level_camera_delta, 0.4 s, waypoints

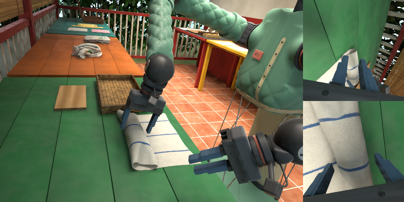R -9 380 573, -25 97 -7, -93 -26 -26, 83. L 139 322 357, -82 54 19, -53 -84 12, 22. Camera 1226, 5 44 90, 99 -11 0

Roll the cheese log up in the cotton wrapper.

R496500500510500465500 L500500500
